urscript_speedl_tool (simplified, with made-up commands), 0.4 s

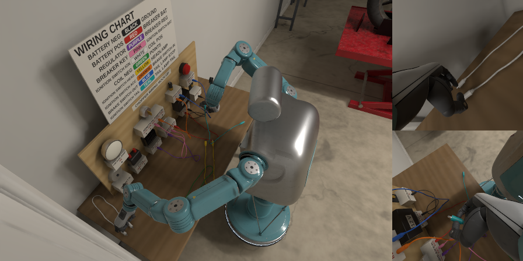R -17 868 846, -68 61 40, 69 73 6, 2, tips 18 34 106, 19 57 108, 6 45 65. L -393 1093 319, 4 100 -3, 61 0 79, 10, tips 18 -29 106, 18 -65 108, 6 -44 74. Base. Camera 1927, -5 78 62, 100 6 0

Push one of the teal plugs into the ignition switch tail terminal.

right: speedl(in_tool([-0.064, -0.088, 0.054, 0.44, -0.42, -0.19]), a=5)
right: rq_move(255)
right: set_thumb([0.000, 0.000, 0.000])
right: set_index([0.000, 0.000, 0.000])
right: set_middle([0.000, 0.000, 0.000])
left: speedl(in_tool([0.000, 0.000, 0.000, 0.00, 0.00, 0.00]), a=5)
left: rq_move(228)
left: set_thumb([0.000, 0.000, 0.000])
left: set_index([0.000, 0.000, 0.000])
left: set_middle([0.000, 0.000, 0.000])
set_base([0.000, 0.000, 0.000])
